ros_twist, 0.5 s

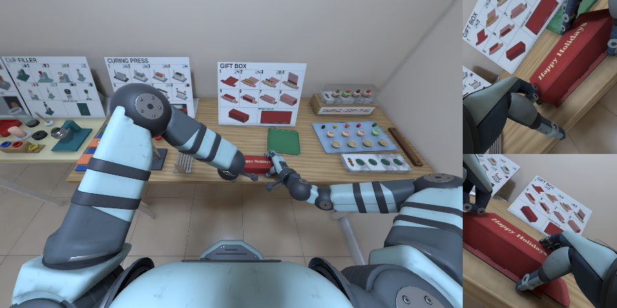R 478 -155 31, 40 35 -85, 91 -6 41, 81, tips 12 -7 104, 17 86 105, 3 86 105, -11 86 102. L 457 -13 26, 1 0 -100, -100 6 -1, 43, tips 13 11 103, 17 -37 57, 5 -53 102, -8 -31 50. Base. Head 0 54. Camera 125 -1 607, 58 0 -81, 0 -100 0

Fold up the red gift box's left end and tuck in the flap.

right_twist: {linear: {x: 0.001, y: -0.001, z: 0.000}, angular: {x: 0.00, y: 0.00, z: 0.00}}
right_gripper: {position: 0.057}
right_thumb: {thumb_x: 0.001, thumb_y: 0.024, thumb_z: 0.001}
right_index: {index_x: 0.000, index_y: -0.007, index_z: 0.000}
right_middle: {middle_x: 0.000, middle_y: -0.020, middle_z: 0.000}
right_ring: {ring_x: 0.000, ring_y: -0.021, ring_z: 0.000}
left_twist: {linear: {x: 0.001, y: 0.000, z: 0.000}, angular: {x: 0.00, y: 0.00, z: 0.00}}
left_gripper: {position: 0.041}
left_thumb: {thumb_x: 0.000, thumb_y: 0.000, thumb_z: 0.000}
left_index: {index_x: 0.003, index_y: 0.008, index_z: -0.019}
left_middle: {middle_x: 0.000, middle_y: 0.000, middle_z: 0.000}
left_ring: {ring_x: 0.000, ring_y: 0.000, ring_z: 0.000}
cmd_vel: {linear: {x: 0.000, y: 0.000}, angular: {z: 0.000}}
head: {pan: 0.00, tilt: 0.00}
